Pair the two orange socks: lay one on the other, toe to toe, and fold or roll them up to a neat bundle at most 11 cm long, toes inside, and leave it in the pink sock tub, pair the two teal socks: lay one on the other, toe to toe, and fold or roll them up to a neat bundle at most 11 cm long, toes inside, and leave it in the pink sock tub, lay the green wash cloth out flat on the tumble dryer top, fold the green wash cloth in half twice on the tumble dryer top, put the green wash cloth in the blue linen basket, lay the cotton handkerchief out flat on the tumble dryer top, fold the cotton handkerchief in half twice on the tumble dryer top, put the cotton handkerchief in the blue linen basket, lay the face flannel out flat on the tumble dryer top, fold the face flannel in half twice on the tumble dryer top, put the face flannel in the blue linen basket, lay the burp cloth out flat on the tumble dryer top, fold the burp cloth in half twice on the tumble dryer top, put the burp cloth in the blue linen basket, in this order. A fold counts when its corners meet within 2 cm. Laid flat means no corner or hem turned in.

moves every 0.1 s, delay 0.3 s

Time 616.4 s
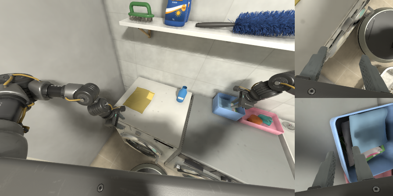C549 R645638350502596527541474587032e651552273 L461648321533594506497507400052e380565316 E505550

R446503495498499503500 L495502517501503502497
R447502496 L495502517500503501500
R448502497499500502504 L496501516500503501500
R448502498499500503500 L496501516500502501500
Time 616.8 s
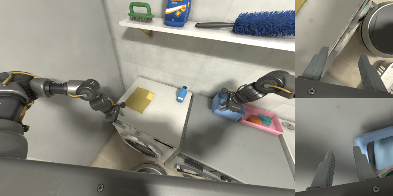C549 R623638345498597525542478588032e650552275 L459649328530595505492507401049e380564317 E505550

R447503499e481500528 L496501517501502502500
R447502500498499502500 L496502517501503502500
R447502501 L496502517500503502496
R447502502499500502500 L496502517500502501500
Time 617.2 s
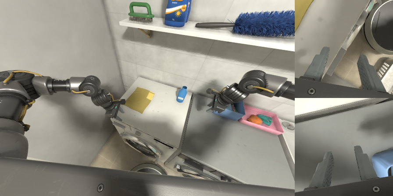C549 R601639344495597523542481589036e645554284 L457650335529596503488507401049e381563318 E505550

R447504502499500502503 L496502517500502501497e507495505
R448504502498500502500 L497502517500503502500
R448503504499499502500 L497502518501503502500
R448504505499499502500 L497504519501503502500
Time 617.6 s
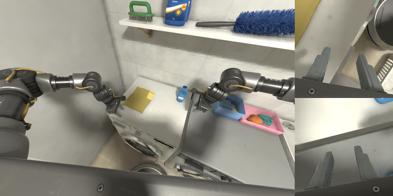C550 R579640344493597522543484589039e634554297 L455650342527596502484507402044e384562319 E505550

R448505505499499502500 L497504519501503501500
R449506506499499501500e456503525 L498504519500503501500
R450507507499499501500 L497504519500502501503
R450507507499499501500 L498504520501502501500
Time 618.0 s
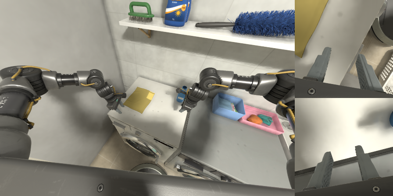C549 R557642346490598519542486590039e619557309 L454652350524597502479507402044e387561322 E505550

R450508507499499501500 L498505520501503502500
R450509508499499500500 L499505520501503502497
R449510509499499500500 L499505520501503501494
R449511509499499501500 L499506520501503501500
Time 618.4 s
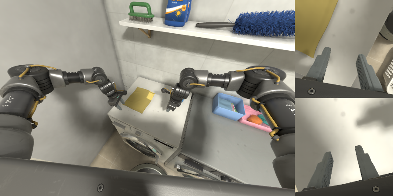C549 R535645349489598517541489591039e601559319 L453654359523597501475507403047e391562324 E505550

R451512509499499501500e450507506 L498507520501503502500
R451514511498498501500e448506503 L500509520501503502500
R454517512 L500511519501504502500
R456522513499499501500 L500515517501504503500
